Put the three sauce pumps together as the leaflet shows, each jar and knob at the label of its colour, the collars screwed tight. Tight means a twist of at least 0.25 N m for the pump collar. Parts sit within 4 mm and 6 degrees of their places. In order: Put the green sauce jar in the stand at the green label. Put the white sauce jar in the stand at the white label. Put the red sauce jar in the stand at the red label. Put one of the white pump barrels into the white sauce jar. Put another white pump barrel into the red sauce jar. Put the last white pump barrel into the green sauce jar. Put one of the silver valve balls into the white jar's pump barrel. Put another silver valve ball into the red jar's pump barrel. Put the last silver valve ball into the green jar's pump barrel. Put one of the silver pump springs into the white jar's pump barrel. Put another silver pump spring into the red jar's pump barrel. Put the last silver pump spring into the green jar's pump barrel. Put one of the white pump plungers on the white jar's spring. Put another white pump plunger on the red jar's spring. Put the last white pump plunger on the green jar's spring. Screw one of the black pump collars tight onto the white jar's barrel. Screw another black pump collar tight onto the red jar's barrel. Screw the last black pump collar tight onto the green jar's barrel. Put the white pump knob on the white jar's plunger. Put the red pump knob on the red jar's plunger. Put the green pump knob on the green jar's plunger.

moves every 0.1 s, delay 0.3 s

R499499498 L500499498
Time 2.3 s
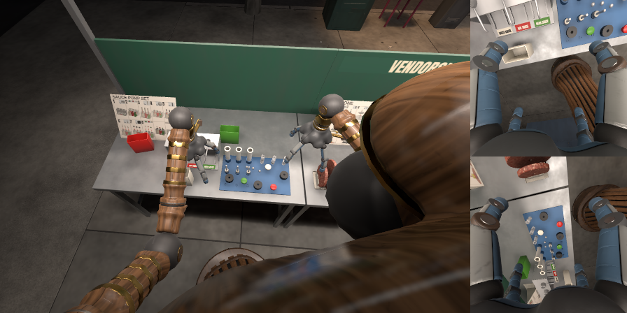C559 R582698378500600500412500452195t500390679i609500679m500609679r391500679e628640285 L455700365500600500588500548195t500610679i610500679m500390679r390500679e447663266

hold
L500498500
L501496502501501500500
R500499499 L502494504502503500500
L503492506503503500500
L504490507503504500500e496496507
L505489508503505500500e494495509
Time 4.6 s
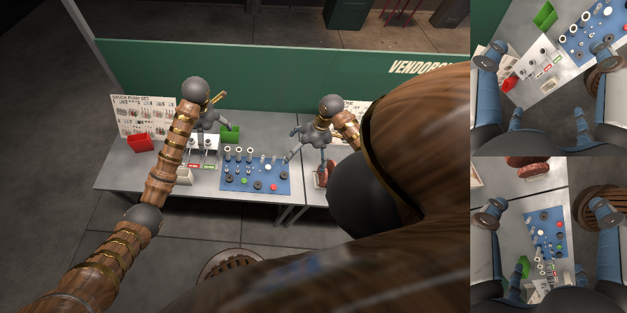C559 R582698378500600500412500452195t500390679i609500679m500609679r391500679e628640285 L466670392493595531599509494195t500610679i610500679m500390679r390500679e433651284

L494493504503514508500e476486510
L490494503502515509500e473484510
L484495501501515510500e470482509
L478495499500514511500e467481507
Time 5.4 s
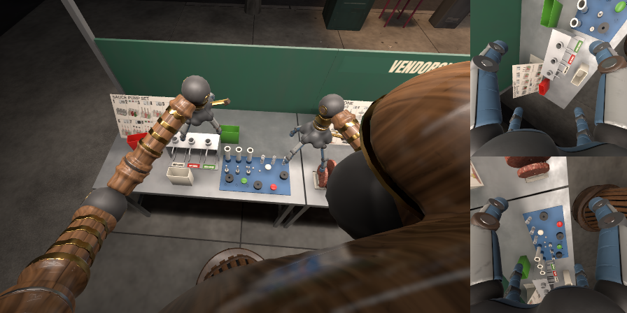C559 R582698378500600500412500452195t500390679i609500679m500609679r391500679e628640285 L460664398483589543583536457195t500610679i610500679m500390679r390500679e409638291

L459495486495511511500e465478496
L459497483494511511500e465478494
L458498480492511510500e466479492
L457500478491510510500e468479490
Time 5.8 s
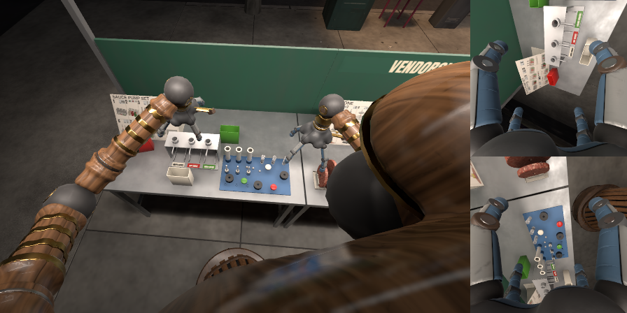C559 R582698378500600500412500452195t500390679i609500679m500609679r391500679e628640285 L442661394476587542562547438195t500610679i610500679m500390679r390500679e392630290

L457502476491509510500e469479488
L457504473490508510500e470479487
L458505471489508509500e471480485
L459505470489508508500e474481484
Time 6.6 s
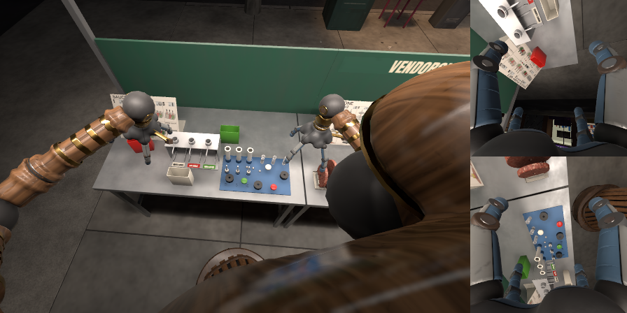C559 R583698378500600500412500452195t500390679i609500679m500609679r391500679e629640285 L404665372460587529524540412195t500610679i610500679m500390679r390500679e362613277

L468506467489505505500e483485483
L471506468490504504500e485487483
L473505469490503504500e487488485
L476505470490502503500e489489487
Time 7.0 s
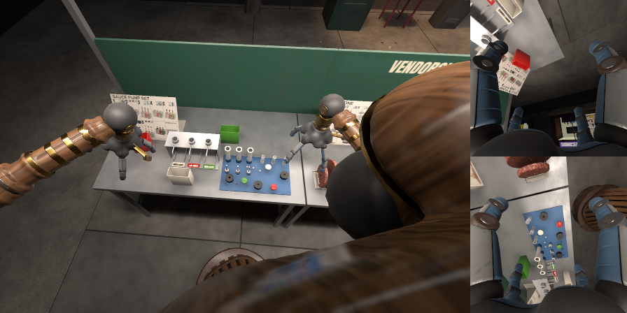C559 R583698378500600500412500452195t500390679i609500679m500609679r391500679e629640285 L388668357454587518512526404195t500610679i610500679m500390679r390500679e352605267

L479504472491502502500e490489487
L481504474492502502500e492491489
L483503477493502502500e493492490
L487502481495501501500e495494492
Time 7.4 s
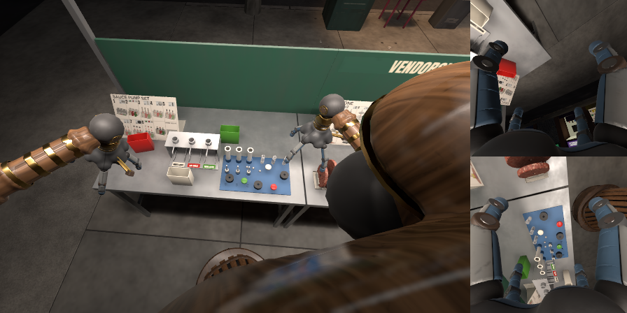C559 R583698378500600500412500452195t500390679i609500679m500609679r391500679e629640285 L376671343450586508506512401195t500610679i610500679m500390679r390500679e345600259

L489502484496501501500e496495493
L492502487496501501500e497496496
L495501490
L497500494499500500500
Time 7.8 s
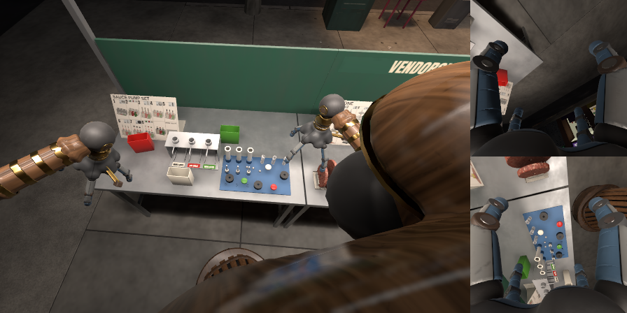C559 R583698378500600500412500452195t500390679i609500679m500609679r391500679e629640285 L369673334448586501503503400195t500610679i610500679m500390679r390500679e342596253

hold
hold
hold
hold
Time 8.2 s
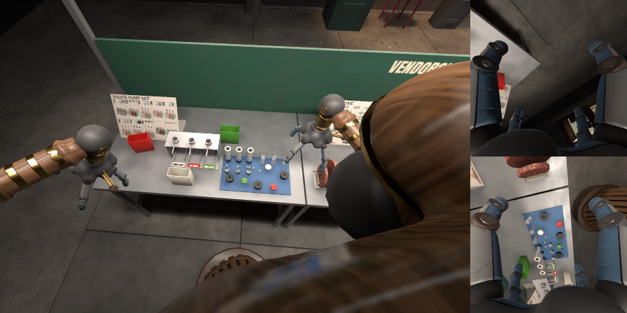C559 R583698378500600500412500452195t500390679i609500679m500609679r391500679e629640285 L367673331448585499502500400195t500610679i610500679m500390679r390500679e340595251

hold
L499499497
hold
hold
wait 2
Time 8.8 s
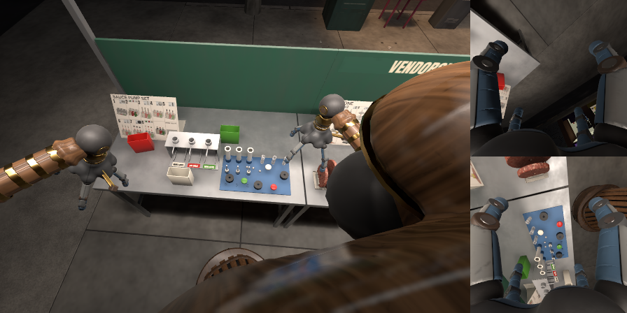C559 R583698378500600500412500452195t500390679i609500679m500609679r391500679e629640285 L367673331448585499502500400195t500610679i610500679m500390679r390500679e340595251

hold
R499500498
R499501498501500501500
R499502498
R499502497501500501500
R499503497502500502500
R498503498502500502500
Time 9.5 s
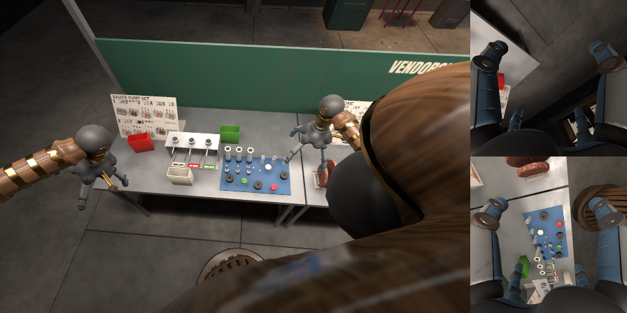C559 R583699378499600500412499452195t500390679i609500679m500609679r391500679e629640285 L367673331448585499502500400195t500610679i610500679m500390679r390500679e340595251

R497504498502500502500e495507494
R498505498503499503500e494507492
R498505498503499503500e494506491
R497505498503500503500 L500499498
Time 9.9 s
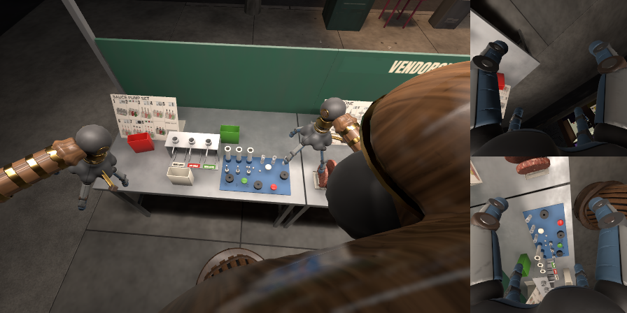C559 R582700378497600502412498452195t500390679i609500679m500609679r391500679e628641282 L367673331448585499502500400195t500610679i610500679m500390679r390500679e340595251

R497506498504500503500
R496506499504500504500
R496505500504500504500e491509489
R496505500505500504500e489511488
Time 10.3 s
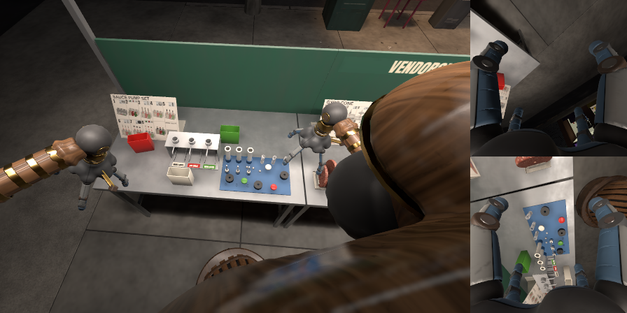C559 R581703378492600506413496451195t500390679i609500679m500609679r391500679e626644277 L367673331448585499502500400195t500610679i610500679m500390679r390500679e340595251

R496506500505500504500e489510487
R496506501506500503500e489509487
R495505502507500503500e488509487
R495504503507500504500e487509487
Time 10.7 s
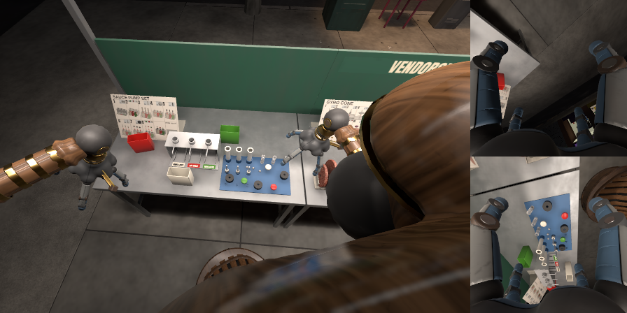C559 R579706379486598513413494450195t500390679i609500679m500609679r391500679e622647271 L367673331448585499502500400195t500610679i610500679m500390679r390500679e340595251

R495503504507501504500e486509487
R495502504508501504500e485510486
R495502505509500504500e484511486
R495501507509500503500e482511487
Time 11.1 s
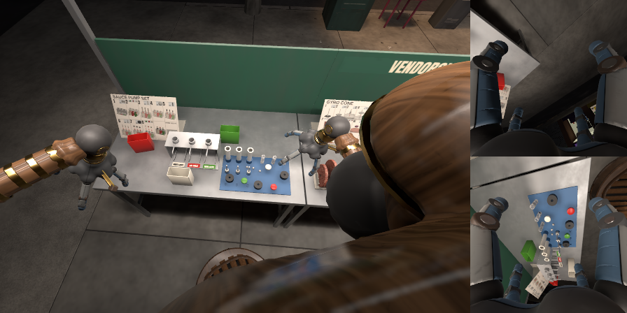C559 R577709381481596522414494450195t500390679i609500679m500609679r391500679e617651265 L367673331448585499502500400195t500610679i610500679m500390679r390500679e340595251

R493500507509501503500e481511489
R490500508509501504500e479511489
R486501508509500505500e477512490
R481501508509499506500e474513492
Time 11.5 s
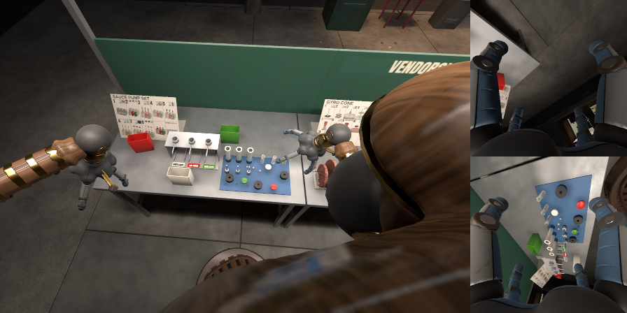C559 R574710384476591534414496449195t500390679i609500679m500609679r391500679e610655258 L367673331448585499502500400195t500610679i610500679m500390679r390500679e340595251

R475501508509499507500e472514494 L500500498
R470500510509499507500e471514496
R468498511509498507500e469514500
R466496513508498508500e468514502
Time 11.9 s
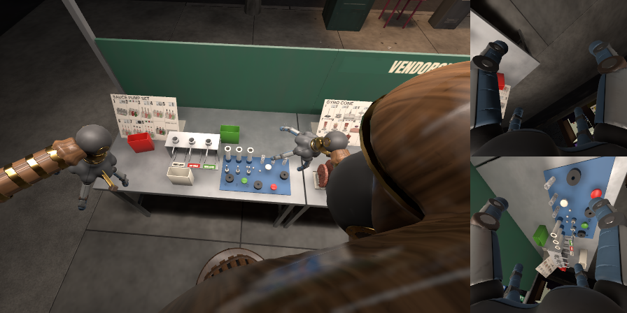C559 R568710389469583545414496449195t500390679i609500679m500609679r391500679e600661253 L367673331448585499502500400195t500610679i610500679m500390679r390500679e340595251

R464496513507499509500e468513505
R463499512505500509500e467512506
R462501511503500509500e467512509
R460503510501500510500e468511512
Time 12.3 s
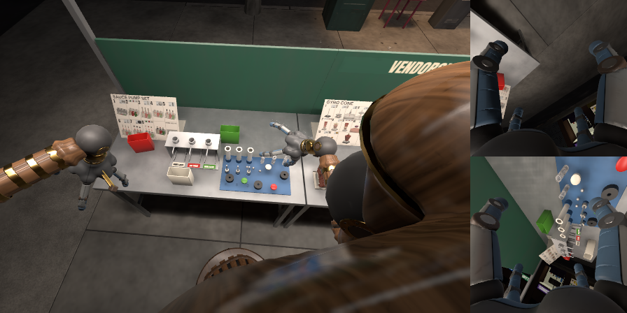C559 R553709395458573555416493446195t500390679i609500679m500609679r391500679e587667252 L367673331448585499502500400195t500610679i610500679m500390679r390500679e340595251

R458504509499499510500e468510515
R456502510498499510500e469508518
R456500512497499510500e470507520
R457496514498498510500e472506523
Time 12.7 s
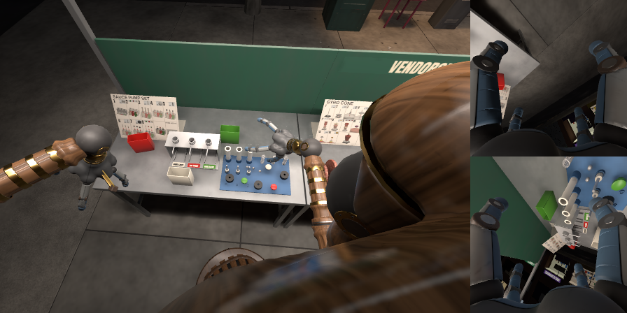C559 R535709401448563558418484445195t500390679i609500679m500609679r391500679e573671255 L367673331448585499502500400195t500610679i610500679m500390679r390500679e341595251

R459493517499498509500e474505525
R462489519499498508500e476504527
R464486520499497508500e478503529
R467484521500497507500e481501530
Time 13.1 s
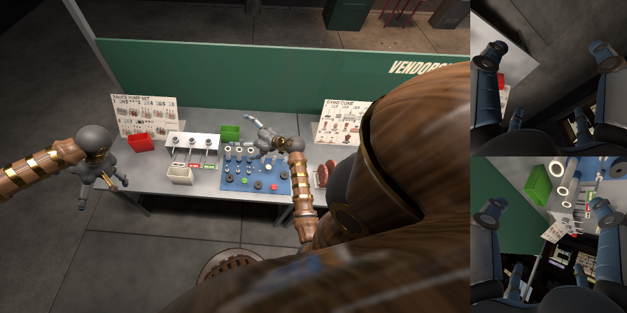C559 R515709406438556555423469444195t500390679i609500679m500609679r391500679e561675263 L367673331448585499502500400195t500610679i610500679m500390679r390500679e341595251

R470482523500497506500e483500531
R473481524501497505500
R477480525501497504500
R480479525501497504500
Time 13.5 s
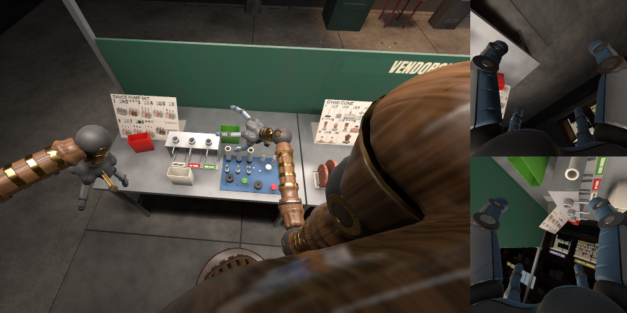C559 R500705414430549552429460442195t500390679i609500679m500609679r391500679e551676275 L368673330448585499502500400195t500610679i610500679m500390679r390500679e341595251

R484478525501497503500e496494534
R487478524502497502500e501493535
R489476527502496501500e503492539
R491476526503495500500e505491539
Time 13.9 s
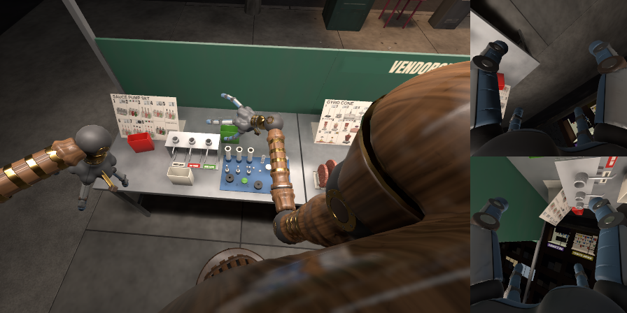C559 R487696426424543549435456438195t500390679i609500679m500609679r391500679e546675289 L368673330448585499502500400195t500610679i610500679m500390679r390500679e341595250

R492477523503495499500e507490535
R494478520503495498500e509489534
R497479518504494498500e512488533
R501481517504494497500e515487532
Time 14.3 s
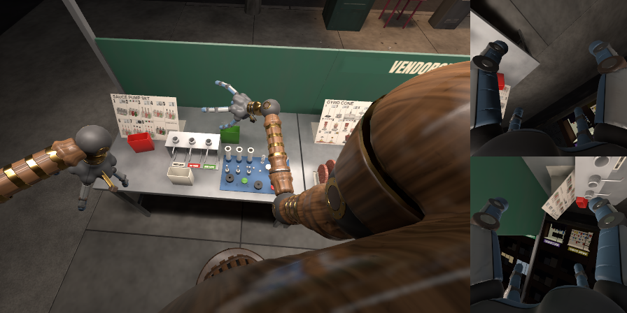C559 R480685438420540545440456433195t500390679i609500679m500609679r391500679e547672303 L368673330448585499502500400195t500610679i610500679m500390679r390500679e341595250

R504484516503495496500e517485531
R508488514502495495500e519484529
R512492513502495494500e521484527
R516495512501496494500e523484525
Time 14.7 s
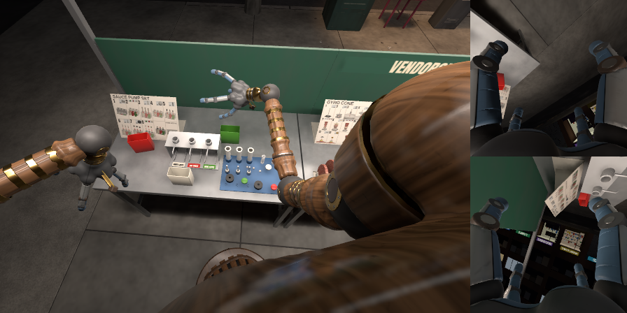C559 R479676447418541540445462425195t500390679i609500679m500609679r391500679e552667317 L368673330448585499502500400195t500610679i610500679m500390679r390500679e341595250

R519498510501496493500e524483523
R522500509501496493500e525482522
R524500508501496493500e526481521
R523498505502495493500e527480520
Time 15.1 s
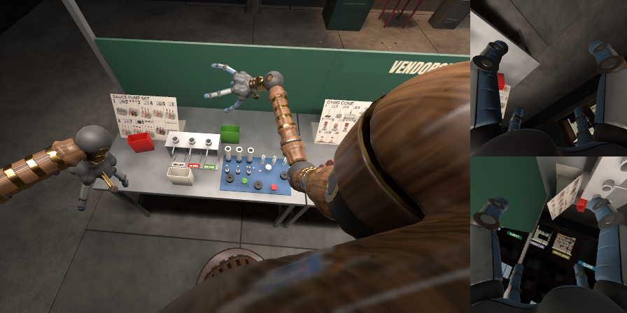C559 R483673453419547535448469421195t500390679i609500679m500609679r391500679e562660327 L368673330448585499502500400195t500610679i610500679m500390679r390500679e341595250

R519494502503494493500e526480519
R513491500504492493500e524479518
R509489498504491494500e522478518
R507489496504491495500e521478516
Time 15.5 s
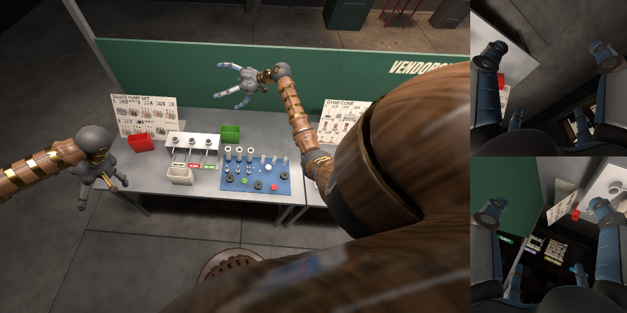C559 R493674457422555531450477417195t500390679i609500679m500609679r391500679e573653335 L368673330448585499502500400195t500610679i610500679m500390679r390500679e341595250

R506490494504491495500e520479514
R507492493504491495500e519480512
R509494492504492495500e518480511
R511496492503492496500e517480510
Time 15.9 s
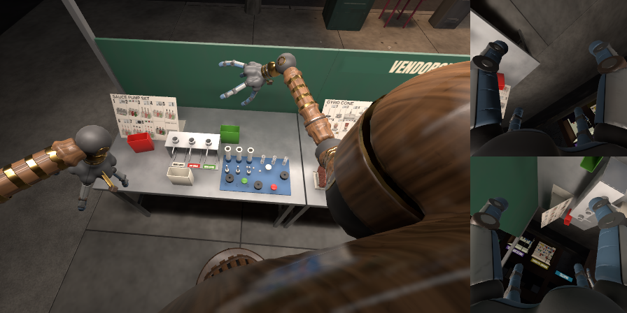C559 R498671457424559526458485410195t500390679i609500679m500609679r391500679e584645340 L368673330448585499502500400195t500610679i610500679m500390679r390500679e340595250

R512498492502493496500e516480510
R512500492501493495500e515481509
R512500491501493496500e514482508
R513501491501494496500e514483506
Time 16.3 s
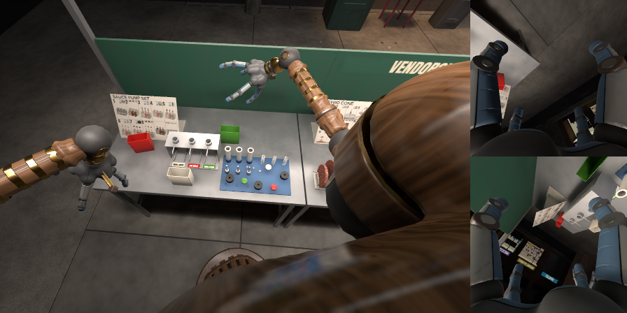C559 R502668454426564520470495405195t500390679i609500679m500609679r391500679e594637343 L368673330448585499502500400195t500610679i610500679m500390679r390500679e341595250

R514502491501495496500e513483505
R514503491500495496500e511484505
R513503491500496496500e510485505
R513503491500496497500e509487504
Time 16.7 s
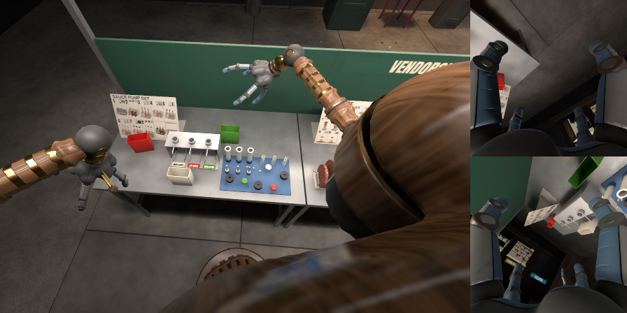C559 R508669451429569514480499402195t500390679i609500679m500609679r391500679e601630345 L368673330448585499502500400195t500610679i610500679m500390679r390500679e340595250

R513503492500496497500e508487504
R512503492499497497500e506488504
R511502492499497498500e506489504
R510503493499498498500e505491503
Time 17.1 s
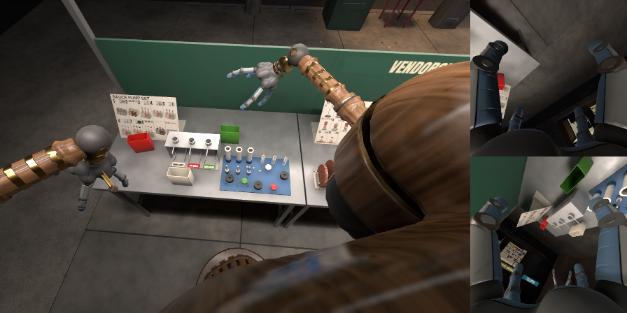C559 R514671447432572510486500401195t500390679i609500679m500609679r391500679e608624345 L368673330448585499502500400195t500610679i610500679m500390679r390500679e340595250

R509502494500498498500e503492503
R508501494500498498500e503492503
R506501494e501494504
R505501496499499499500e500495504
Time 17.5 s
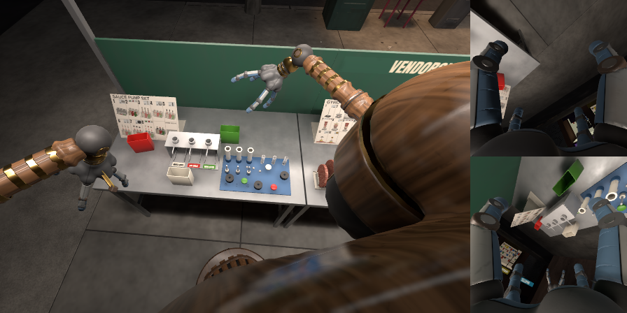C559 R519673445434575507490500401195t500390679i609500679m500609679r391500679e612620345 L368673330448585499502500400195t500610679i610500679m500390679r390500679e340595250

R504500497
R502500497500499499500
hold
hold
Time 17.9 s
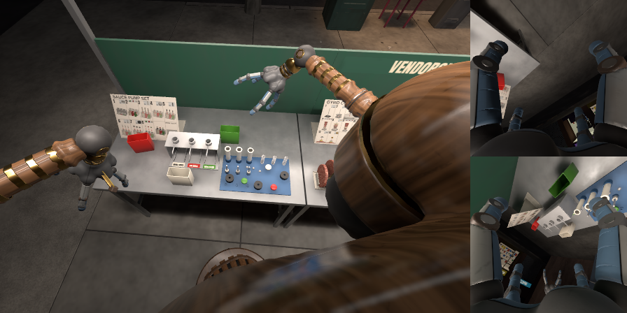C559 R523675443435576505492500400195t500390679i609500679m500609679r391500679e614617345 L367673330448585499502500400195t500610679i610500679m500390679r390500679e340595250

hold
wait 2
R499497496
hold
hold
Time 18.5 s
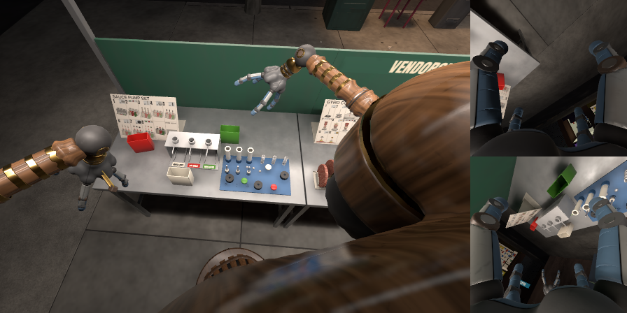C559 R523675443436577504493499400195t500390679i609500679m500609679r391500679e614617345 L367673330448585499502500400195t500610679i610500679m500390679r390500679e340595250

hold
hold
R500503498e497503503 L500504498e501504504
R500509498e497509503 L500510498e501510504
R499514498e497515503 L499515499e501516503
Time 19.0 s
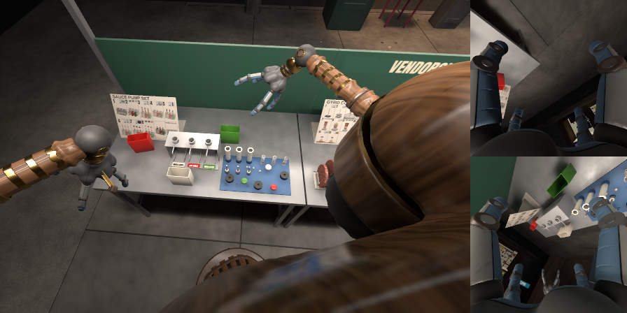C559 R523674442436577504493499400195t500390679i609500679m500609679r391500679e615617345 L367673330448585499502500400195t500610679i610500679m500390679r390500679e340595250

R499518499e497519503 L499519499e501520503
R499523499e496522503 L499524498e502523502
R499524498e496523502 L499524498e502524502
R499522498e496522502 L500522498e502523503
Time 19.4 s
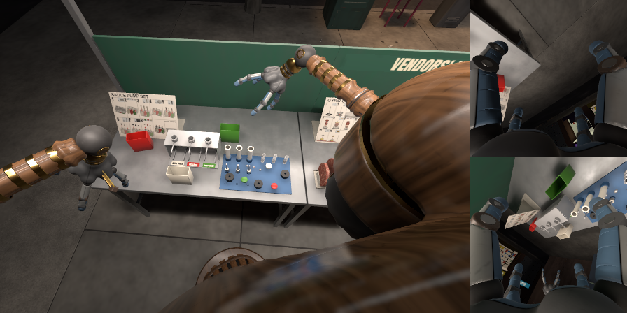C559 R523675442436577504493499400195t500390679i609500679m500609679r391500679e615617345 L367673330448585499502500400195t500610679i610500679m500390679r390500679e340595250

R500519498e497520503 L500520498500500500500e501521503
R500518498e497519503 L500520498e501521503
R500519498e497520503 L499520498e501521502
R500519498e497520503 L499520498e501521502
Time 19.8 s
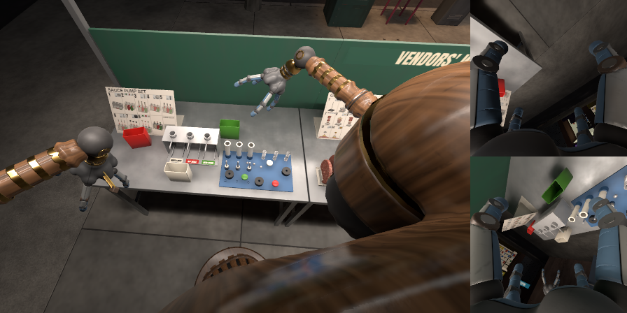C559 R523676442436577504493499400195t500390679i609500679m500609679r391500679e614617344 L368675330448585499502500400195t500610679i610500679m500390679r390500679e341594250

R499519498e497520503 L499520499e501521502
R499519499e497520503 L500519499e501520503
R499519499e497520503 L500519498e501520503
R500519498e497520503 L499520498e501521502
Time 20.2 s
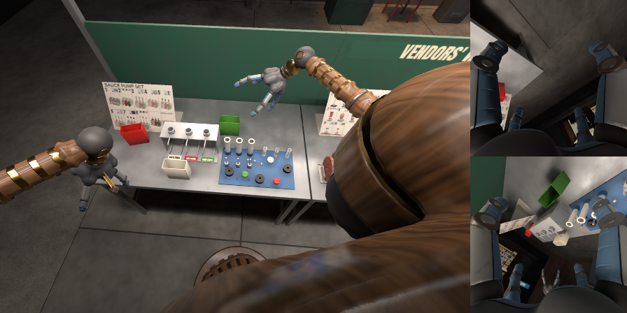C559 R523676442436577504493499400195t500390679i609500679m500609679r391500679e614617345 L367675330448585499502499400195t500610679i610500679m500390679r390500679e341594250

R500517498e498519503 L499519498e501521502
R500519498e497520503 L500520498e501522502
R499519498e497520503 L500519498e501521502
R499518498e497520503 L500518499e501520503
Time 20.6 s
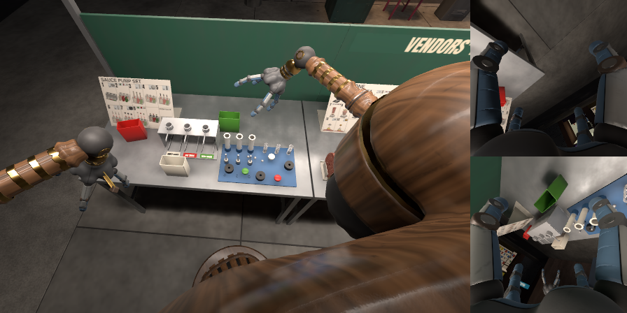C559 R523676442436577504493499400195t500390679i609500679m500609679r391500679e614618345 L367675330448585499502499400195t500610679i610500679m500390679r390500679e341595250

R500514499e498518503 L499516499e500518503
R500510499e499514504 L499511498e500514502
L500505498
L500501498
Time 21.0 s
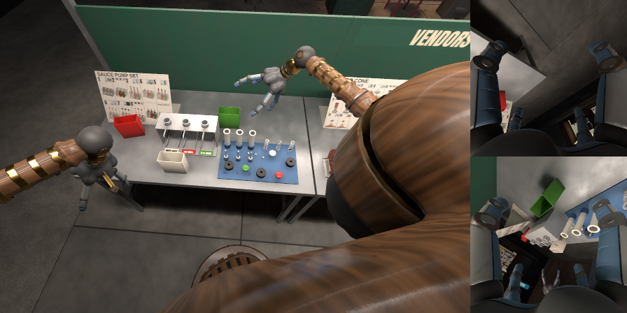C559 R523676442436577504493499400195t500390679i609500679m500609679r391500679e614616345 L368674330448585499502500400195t500610679i610500679m500390679r390500679e341594250

hold
hold
hold
hold
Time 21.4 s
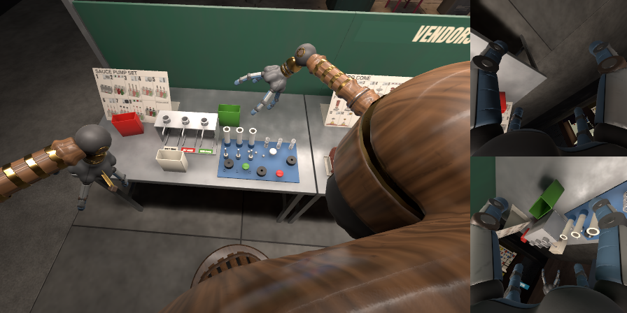C559 R523674442436577504493500400195t500390679i609500679m500609679r391500679e615616345 L367673330448585499502500400195t500610679i610500679m500390679r390500679e340594250

Ri504500499r496500499
Ri514500494r486500494
Ri521500489r479500489
Ri524500486r476500486
Ri518500489r482500489
Ri513500491r487500491
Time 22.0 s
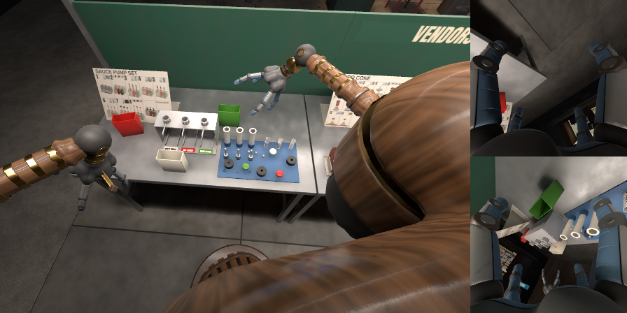C559 R523674442436577504493499400195t500390679i614500677m500609679r386500677e615617345 L367673330448585499502500400195t500610679i610500679m500390679r390500679e340594250

Ri510500493r490500493
Ri507500494r493500494
Rt500501500m500499500
R495503501t500507500m500494500
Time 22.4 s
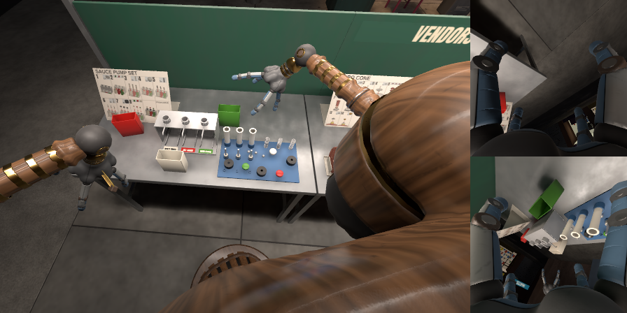C559 R523674442436577504493499400195t500390679i638500664m500609679r362500664e615617345 L367673330448585499502500400195t500610679i610500679m500390679r390500679e340594250

R489509506t500512500m500488500
R482516510t500511500m500489500
R477522513t500508500m500489500
R474526515t500506500m500489500
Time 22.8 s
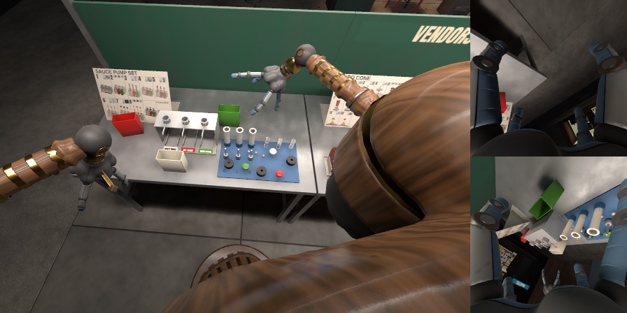C559 R523675443436577504493499400195t500391679i645500658m500609679r355500658e614617346 L367673330448585499502500400195t500610679i610500679m500390679r390500679e340594250

R473527515t500505500m500489500e469504517
R474527514t500506500m500489500e468503517
R477526513502501500500t500507500m500489500e468505515
R483524509t500508500m500489500
